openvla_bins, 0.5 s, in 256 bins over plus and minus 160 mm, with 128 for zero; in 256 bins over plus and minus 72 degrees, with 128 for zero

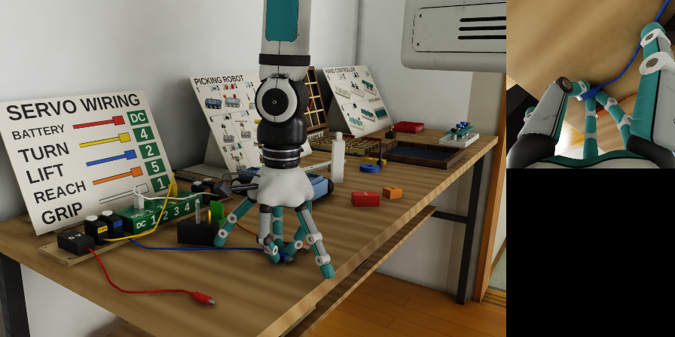R 44 137 760, 0 97 26, 55 -21 81, 15, tips 0 -16 146, 100 -32 139, 9 13 146, -8 12 146, -102 -33 138. Base. Camera 342, 0 -97 -26

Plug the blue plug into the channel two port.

128 128 128 128 128 128 32 128 122 129 132 127 125 131 133 129 125 133 129 127 127 126 128 128 128
